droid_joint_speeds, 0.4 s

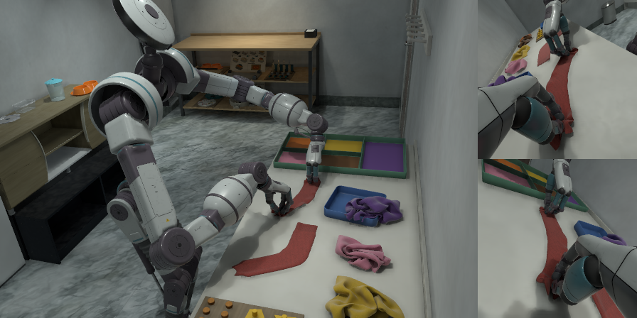R joints 43 35 -61 121 -157 69 -148, 504 28 21, 0 0 -100, 79 62 0, 0, tips 23 55 150, 29 73 154, 6 69 152. L joints 62 57 -65 88 104 -61 -72, 629 297 22, 0 0 -100, -4 100 0, 0, tips 24 -56 150, 32 -73 155, 6 -66 152. Torso joints 530. Base. Camera 716 -1452 1024, -21 87 -45, 98 20 -7

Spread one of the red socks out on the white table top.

[0.16, -0.04, 0.04, 0.08, 0.14, 0.19, 0.02, 1.00, 0.000, 0.000, 0.000, 0.000, 0.000, 0.000, 0.000, 0.000, 0.000, 0.09, 0.03, 0.04, 0.18, -0.04, -0.08, 0.22, 1.00, 0.000, -0.004, -0.003, -0.001, 0.007, 0.000, 0.000, 0.000, 0.000, 0.001, 0.000, 0.000, 0.000]
